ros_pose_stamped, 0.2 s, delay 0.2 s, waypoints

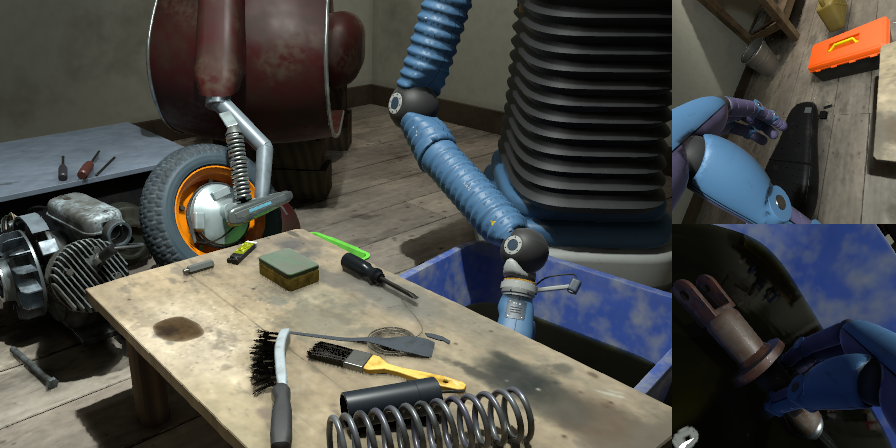R 608 -200 27, 0 0 -100, 97 -25 0, 24, tips 16 24 147, 23 63 144, 6 63 144, -11 66 138. L 875 -15 653, 0 0 -100, -100 0 0, 116, tips 15 27 139, 23 -111 142, 6 -111 142, -11 -112 137. Camera 1708 -417 770, -92 -10 -38, -10 99 -1
right_pose: {position: {x: 0.6080, y: -0.2003, z: 0.0275}, orientation: {x: 0.790, y: 0.613, z: 0.001, w: 0.000}}
right_gripper: {position: 0.0241}
right_thumb: {thumb_x: 0.0155, thumb_y: 0.0235, thumb_z: 0.1470}
right_index: {index_x: 0.0226, index_y: 0.0625, index_z: 0.1441}
right_middle: {middle_x: 0.0058, middle_y: 0.0627, middle_z: 0.1442}
right_ring: {ring_x: -0.0108, ring_y: 0.0664, ring_z: 0.1384}
left_pose: {position: {x: 0.8751, y: -0.0152, z: 0.6532}, orientation: {x: 0.707, y: -0.707, z: -0.002, w: 0.000}}
left_gripper: {position: 0.1162}
left_thumb: {thumb_x: 0.0151, thumb_y: 0.0268, thumb_z: 0.1388}
left_index: {index_x: 0.0231, index_y: -0.1109, index_z: 0.1422}
left_middle: {middle_x: 0.0060, middle_y: -0.1108, middle_z: 0.1421}
left_ring: {ring_x: -0.0105, ring_y: -0.1115, ring_z: 0.1375}

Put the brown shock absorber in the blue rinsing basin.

right_pose: {position: {x: 0.6085, y: -0.2007, z: 0.0492}, orientation: {x: 0.790, y: 0.613, z: -0.001, w: -0.001}}
right_gripper: {position: 0.0998}
right_thumb: {thumb_x: 0.0154, thumb_y: -0.0155, thumb_z: 0.1421}
right_index: {index_x: 0.0233, index_y: 0.1019, index_z: 0.1420}
right_middle: {middle_x: 0.0061, middle_y: 0.0998, middle_z: 0.1423}
right_ring: {ring_x: -0.0108, ring_y: 0.1011, ring_z: 0.1374}
left_pose: {position: {x: 0.8753, y: -0.0154, z: 0.6534}, orientation: {x: 0.707, y: -0.707, z: -0.001, w: 0.000}}
